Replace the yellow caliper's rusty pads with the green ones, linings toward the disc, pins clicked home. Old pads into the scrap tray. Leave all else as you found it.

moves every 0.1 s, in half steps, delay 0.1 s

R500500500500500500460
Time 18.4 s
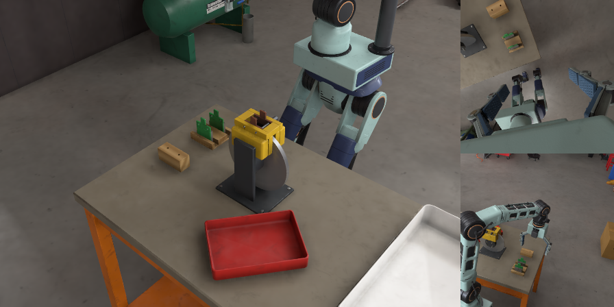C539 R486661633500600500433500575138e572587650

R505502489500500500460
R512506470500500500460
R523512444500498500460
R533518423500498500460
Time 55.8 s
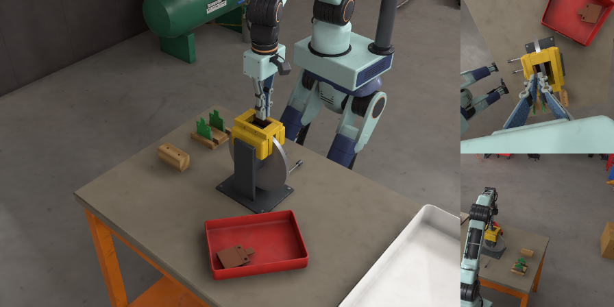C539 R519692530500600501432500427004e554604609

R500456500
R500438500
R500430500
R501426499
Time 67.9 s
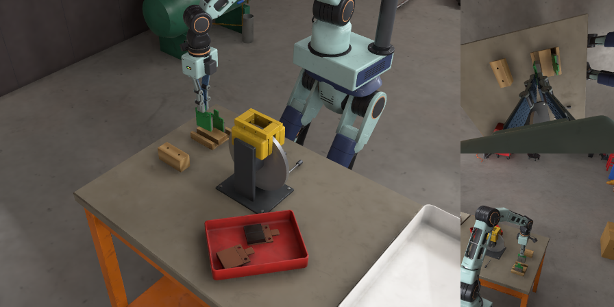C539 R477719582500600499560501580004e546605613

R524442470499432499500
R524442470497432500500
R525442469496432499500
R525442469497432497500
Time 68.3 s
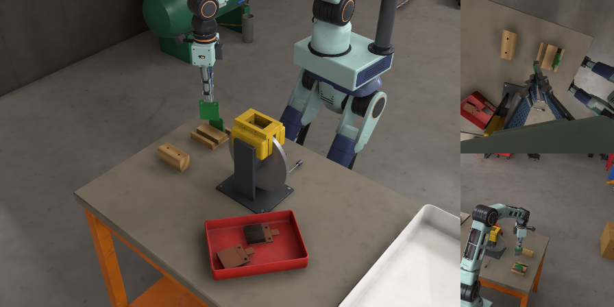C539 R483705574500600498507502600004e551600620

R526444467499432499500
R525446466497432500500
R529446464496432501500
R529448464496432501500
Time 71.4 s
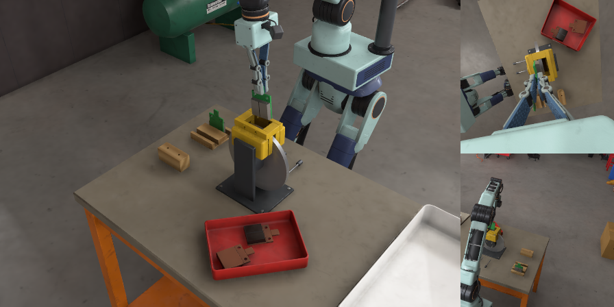C539 R518674531508599492432500427004e552601615

R500508500
R500504503
R499502507
R499500507
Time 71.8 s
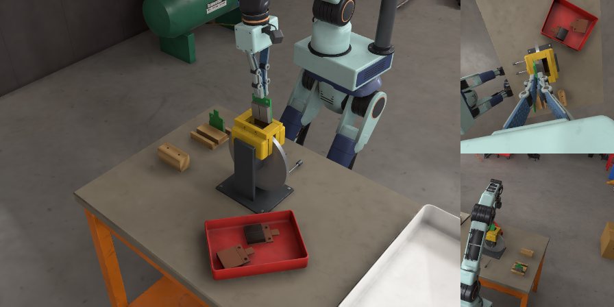C539 R518676532508599492432500427004e552601615

R500500506501500501500
R500502503
R501506501503500503500
R503512500504500504500
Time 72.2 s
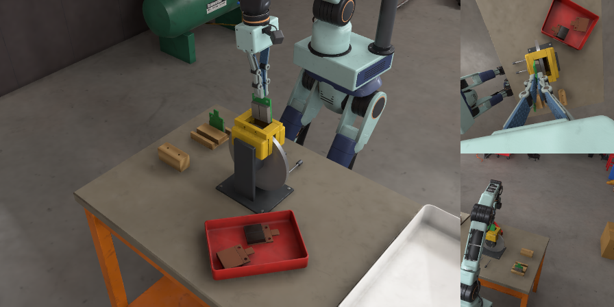C539 R518676532507599493432499427004e553601615

R504516499506500506500
R506520497509500508500
R506524494509500508500
R504530496507500507500
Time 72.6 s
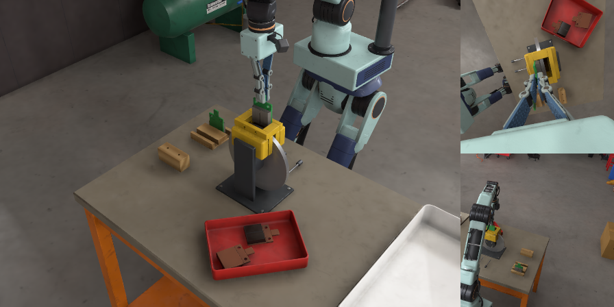C539 R519681531501600498432500427004e554602612

R503534497
R503532497
R501532499e504502493
R501528499
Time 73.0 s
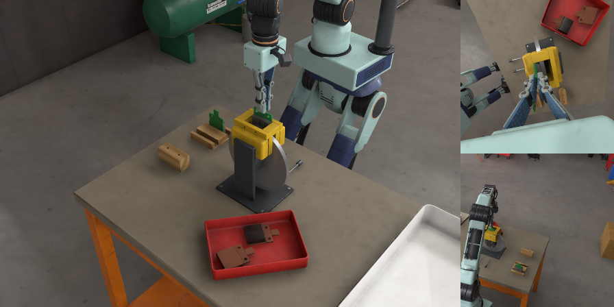C539 R519688531500600500432500427004e554603611

R501520499
R500514500
R500508500
hold
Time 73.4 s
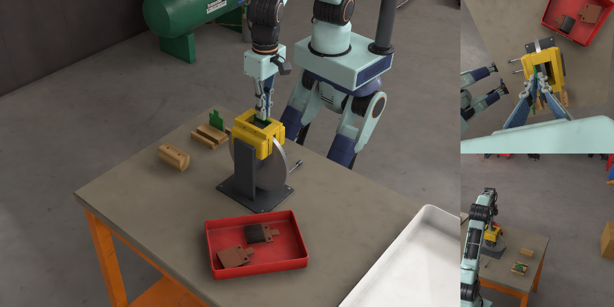C539 R519692531500600500432500427004e554604609

hold
R500502500500500500514
hold
hold
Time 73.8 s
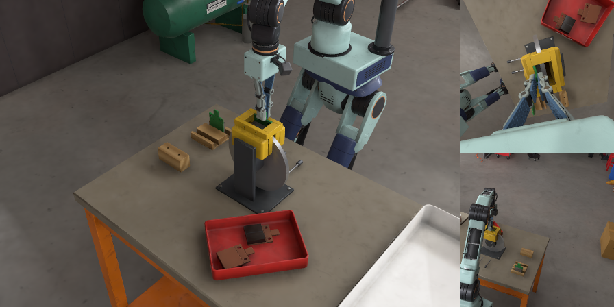C539 R519693530499600500432499427014e554604609

R501500501
hold
hold
hold
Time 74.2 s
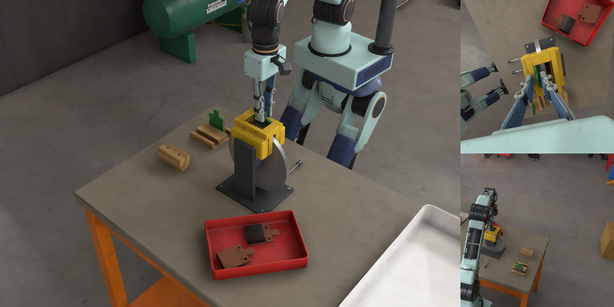C539 R519692531500600500432499427020e554604609

hold
R500482500
R499464501500500500530
R493450510
R488450524
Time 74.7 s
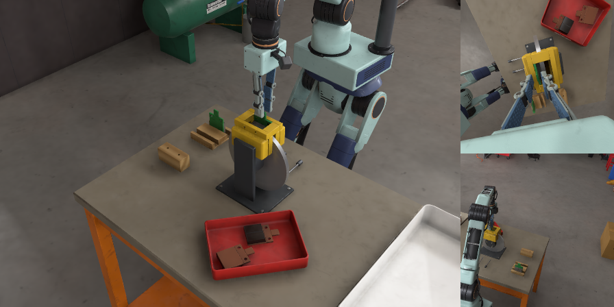C539 R519687531500600500432499427026e555603610

R474468550
R461498571
R457526578
R460544578
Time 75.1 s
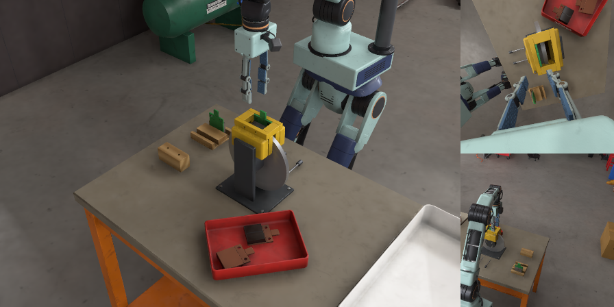C539 R513683543499600499432499427050e555599618

R462552577
R462552574
R460552576
R460554576
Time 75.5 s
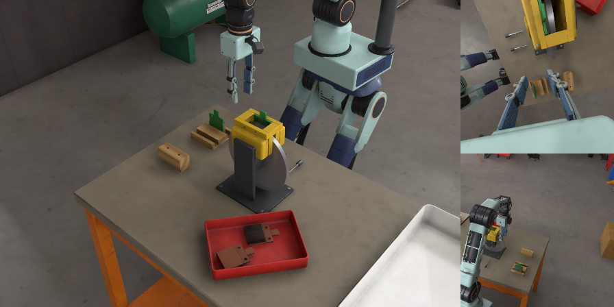C539 R503696562500600499432499427050e554595627

R462554574
R463554573503498500500
R463554573
R462554574
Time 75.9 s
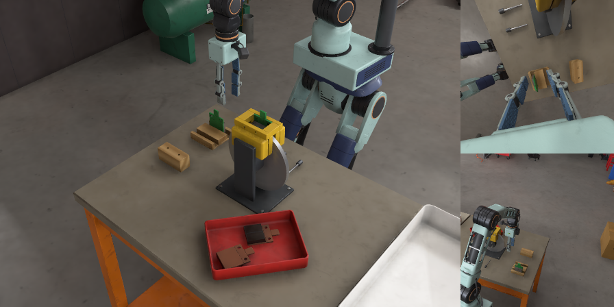C539 R495707576500600500433500426050e551596630

R464550571500500500500
R468546564
R477536547
R485524530
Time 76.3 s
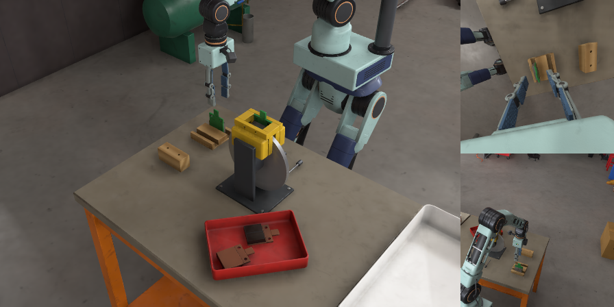C539 R488718591500600500433500426050e546597633

R492510514
R497502506
hold
hold
hold
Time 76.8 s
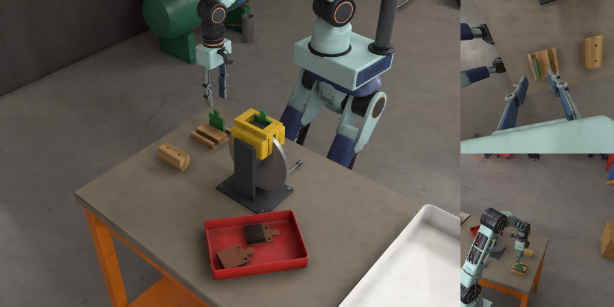C539 R486720594500600500433500426050e544598634

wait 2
R499516499500500500470
R499532499
R499544499500502500500
R499548499
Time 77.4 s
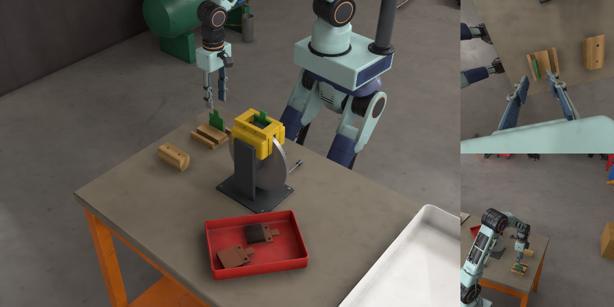C539 R486723594500600500433500426040e542599633

R499540499
R500528500
R501520501
R500514500
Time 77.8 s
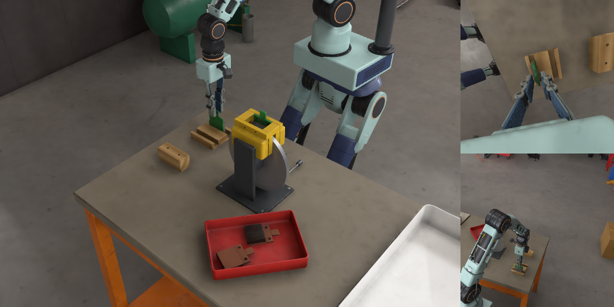C539 R486732594500600500432500427020e538602630

hold
hold
R500500500500500500480
hold
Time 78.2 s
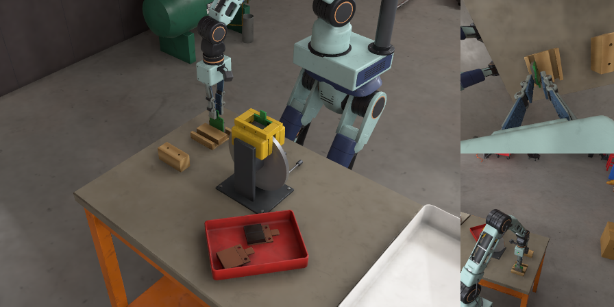C539 R486734594500600500432500427020e537603630

hold
hold
hold
hold
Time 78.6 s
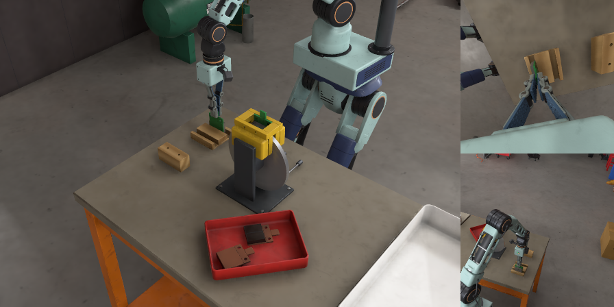C539 R486734594500600500432500427004e537603630

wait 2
R500480500
R501458499
R500440497
R503434494
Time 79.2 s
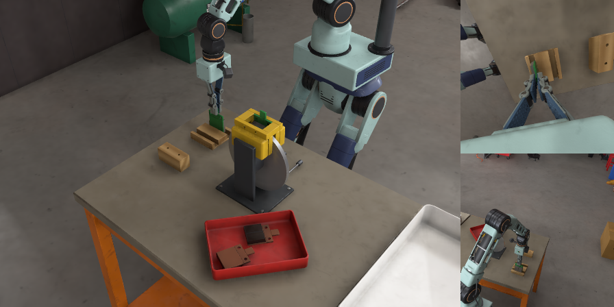C539 R486730593500600500432500427004e539601631

R507428479499500499500
R512424462
R519422449499500499500
R523418442497500497500
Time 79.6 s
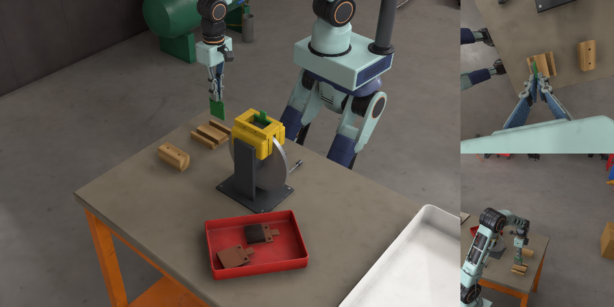C539 R488712588501600500432500427004e548596633

R522418440
R522418437497500497500
R523418436
R526420436497500497500
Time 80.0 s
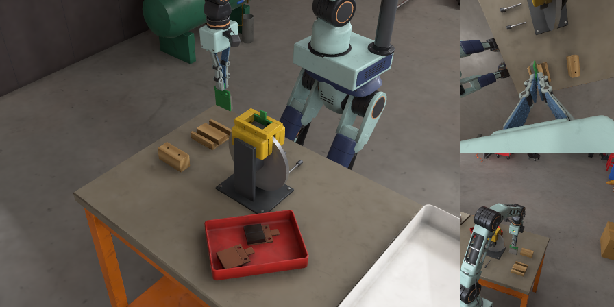C539 R492696576502600498432500427004e551595632

R524422435497500497500
R523424433497500497500
R526424430496500499500
R527430429496500499500
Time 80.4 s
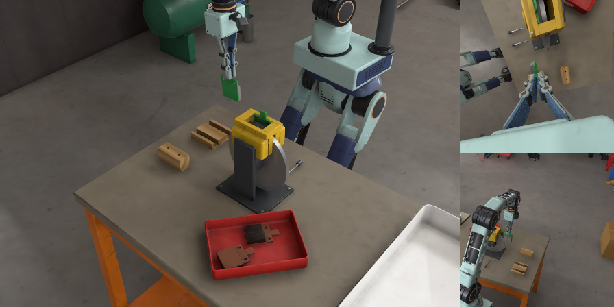C539 R498678561504600497432501427004e552596629

R530440423497500497500
R531452416497500497500
R534478410497500497500
R535500409496500499500
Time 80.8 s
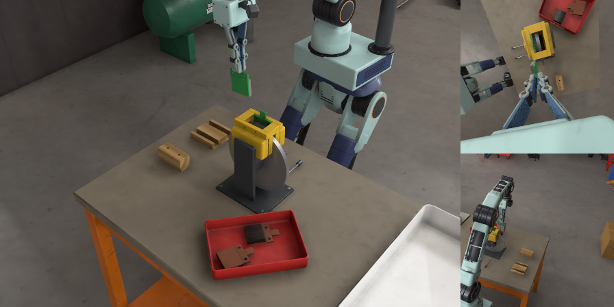C539 R505665544506600495432501427004e550600620

R527514423496500499500
R520518445
R512522467
R508524483
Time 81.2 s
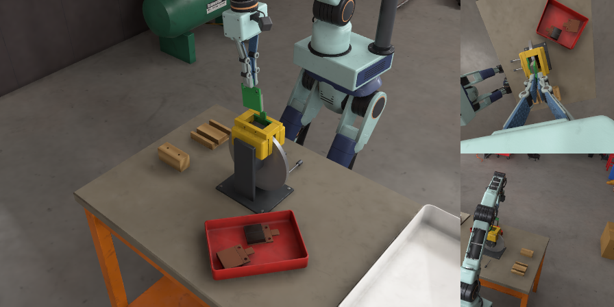C539 R511666528507600494432500427004e548607609

R503524494
R500522500
R500514500
hold
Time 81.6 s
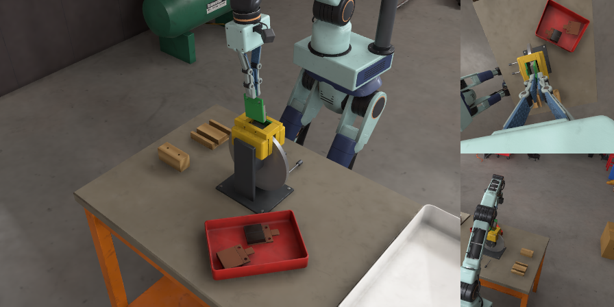C539 R512672525507599493432500427004e548608608

hold
hold
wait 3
R500504500
R501508501
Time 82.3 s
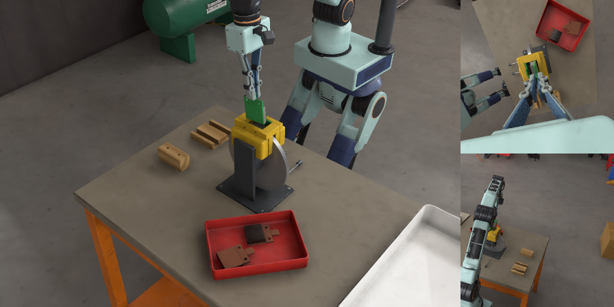C539 R512673525507599493432500427004e548608608

R500510500
R499506501499500501500
R496504501
R496500501
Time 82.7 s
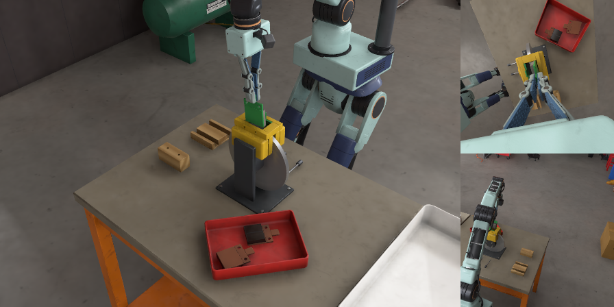C539 R512675525507600493432499426004e548607608

R494502500
R494502500
R497504500
R499506499503500503500
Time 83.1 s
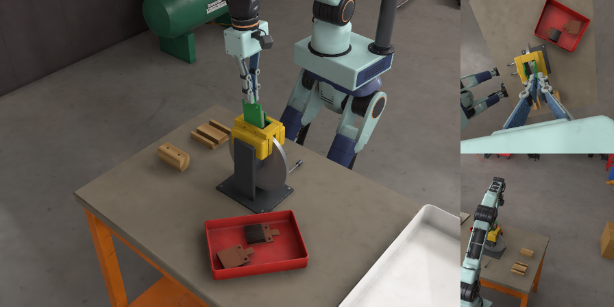C539 R511676525507599492432499427004e548608608

R500512497504500504500
R503516497506500506500
R504520496507500510500
R507524496509500511500
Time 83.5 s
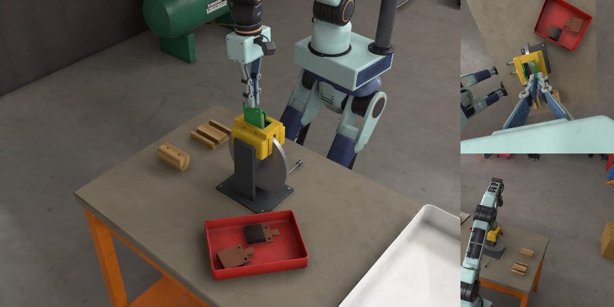C539 R512679524503600496432499426004e549609605

R506530497507500507500
R504532499
R503532500501500501500
R503532500
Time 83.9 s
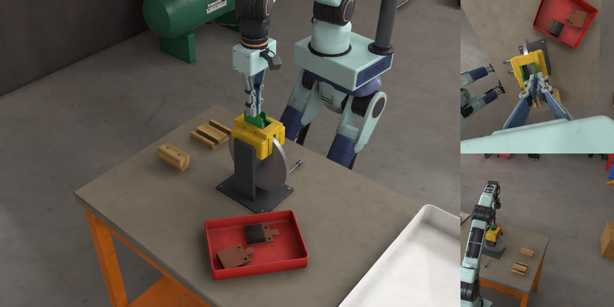C539 R513686524500600500432500427004e550610604

R501528499
R503520500
R503512500
R501508501
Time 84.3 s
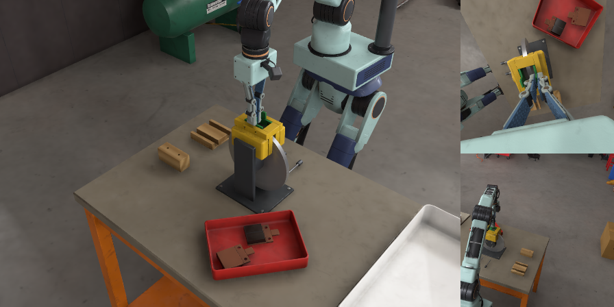C539 R513692524499600500432499427004e550610603

hold
hold
hold
R500500500500500500514
hold
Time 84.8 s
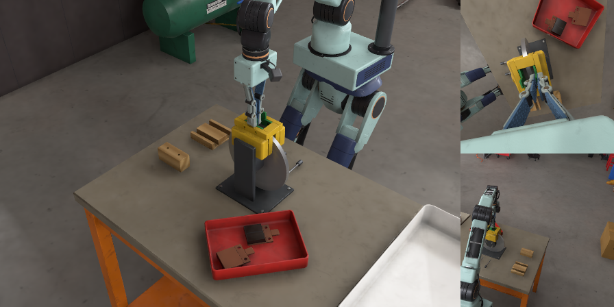C539 R513692524499600500432499427004e549610603

hold
hold
hold
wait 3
R500478500
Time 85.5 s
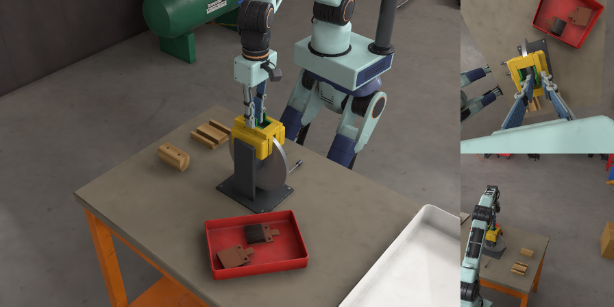C539 R513692524499600500432499427020e549610603

R501456501500500500526
R510444513500506500500
R519444527500516500500
R528458546501526499500
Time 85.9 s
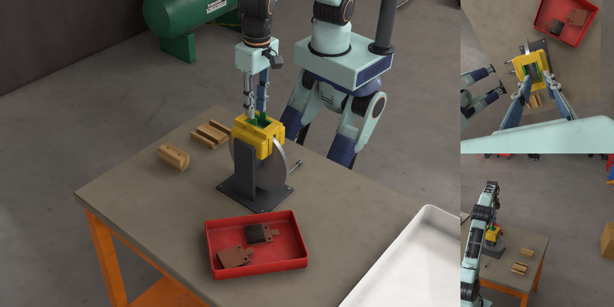C539 R514683526499600500430499429038e551608605

R535474559501534499500
R539488560501538499500
R538500559501538499500
R533516552503538497500
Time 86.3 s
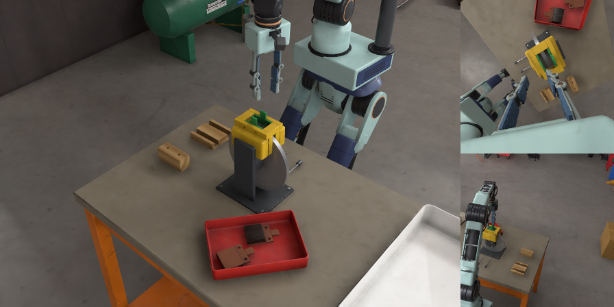C539 R522678538500600500414500450046e558599615

R530530546503538497500
R528542543504538499500
R527550541503538500500
R523560536503536500500
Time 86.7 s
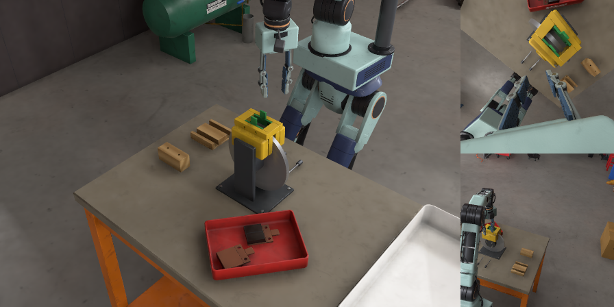C539 R529685548501600501403501477046e564594623

R522566535501536499500
R519568529501538499500
R517570528503538500500
R514574522503538500500
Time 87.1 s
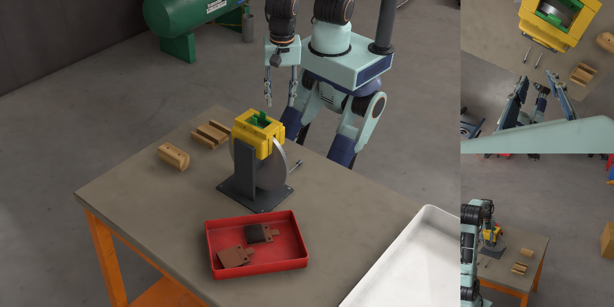C539 R534702556502600503400501510046e566593625

R514574520501536499500e501508479
R513574518501538499500
R512574517503538500500
R509576514503538500500
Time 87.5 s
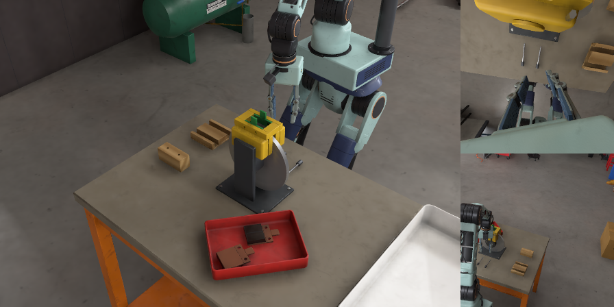C539 R536717560503600503406502535046e566594621

R509576514501536501500
R507572513501534501500
R507568510501534501500
R506552506500526500500
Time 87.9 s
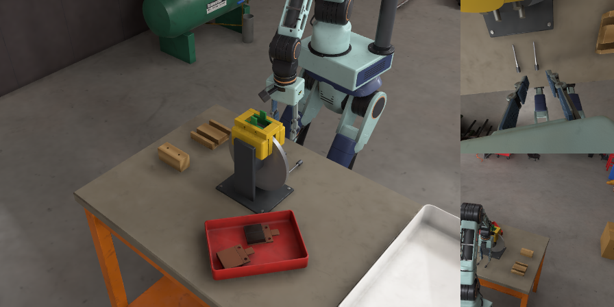C539 R538734562504600504419501559046e564599613

R503534506500516500500
R500516503500508500500
hold
R500500500
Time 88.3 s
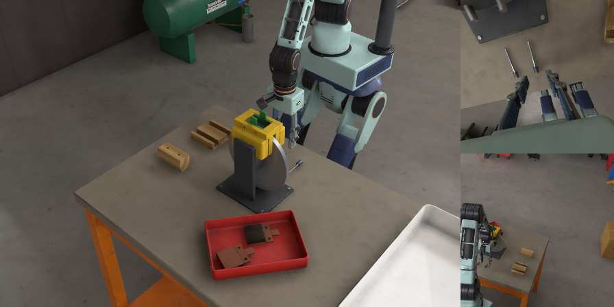C539 R538740563504600504426500568046e562602608

R501500501500500500500
hold
hold
hold
R501514499500500500475
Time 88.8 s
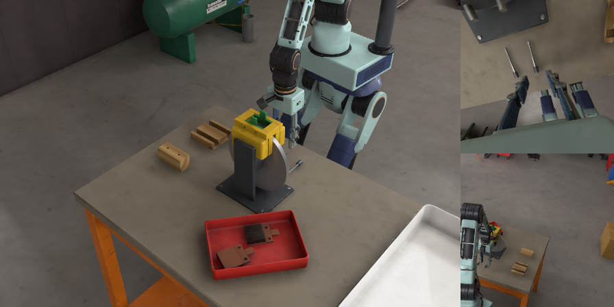C539 R538740563504600504426500568046e562602608

R500528497500502500500
R500540497
R501542499
R501534501
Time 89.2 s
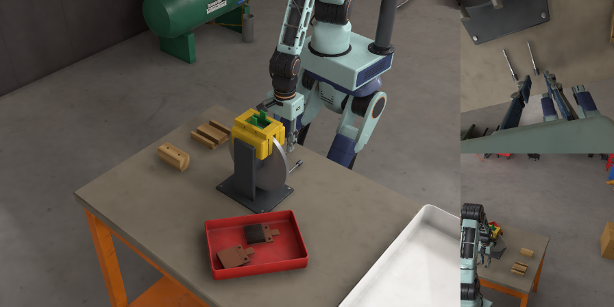C539 R539746563504600504427500568027e560605604

R501522501
R500514500
R500510500
hold
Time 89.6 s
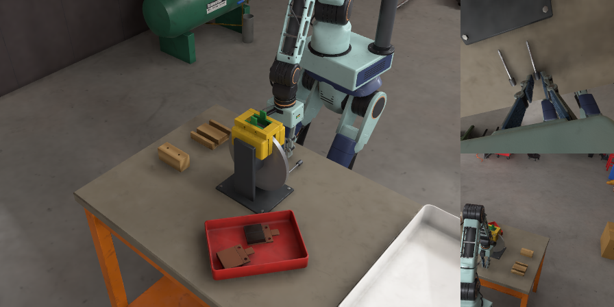C539 R539752563504600504427500568021e559608601

R500502500
R500500500500500500479
hold
hold
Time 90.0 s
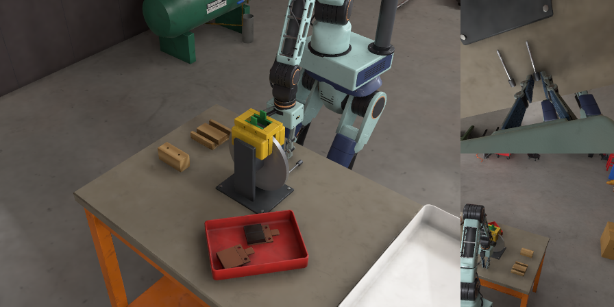C539 R539752563504600504427500568021e559608601

hold
hold
hold
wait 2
R500482500
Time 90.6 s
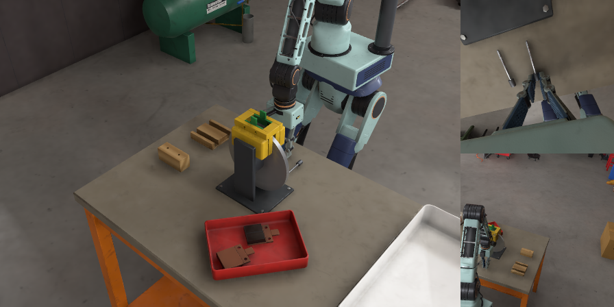C539 R539752563504600504427500568013e559608601

R499460499
R499434499
R500418497499500501500
R501406496
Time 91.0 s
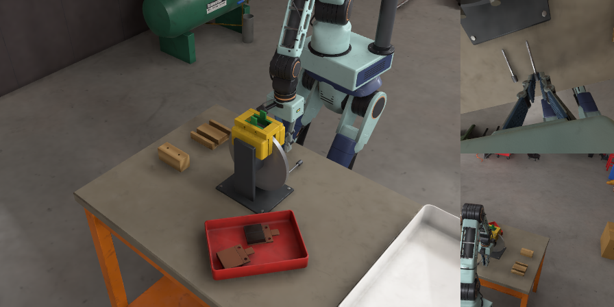C539 R539744563504600504427500568013e561604606

R503402494500500503500
R500402492499500504500
R501402493
R501402493499500501500
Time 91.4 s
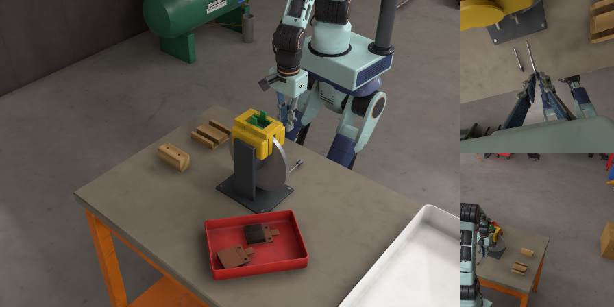C539 R539722561502600502427500568013e569595618

R501404490499500501500
R497420489499498501500
R493442485
R486464480500500500500
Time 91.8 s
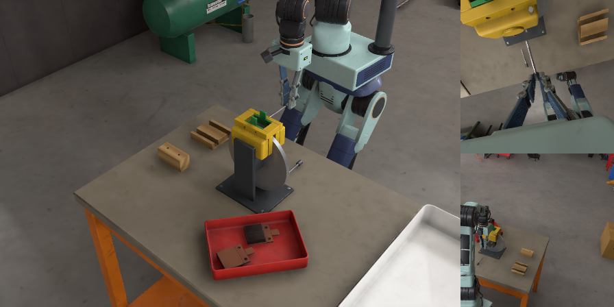C539 R539702560500600500427500568013e573590628

R481480476
R480490478
R480498478
R487500487
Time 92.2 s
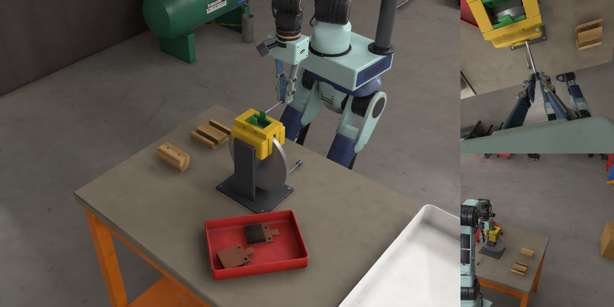C539 R536696555500600501427500568013e572591626

hold
hold
hold
hold
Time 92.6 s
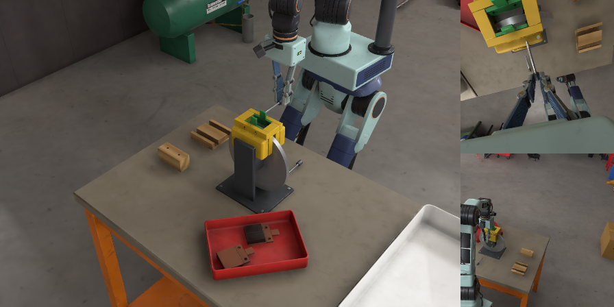C539 R534696553500600500427500568013e571592625

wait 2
R496500496
R490502490
R489502489
R488500486
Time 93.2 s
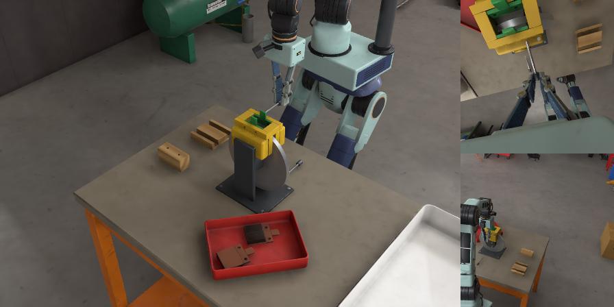C539 R533696552500600500427500568013e571592624

R484498482499500501500
R480500478
R478500476
R477500475
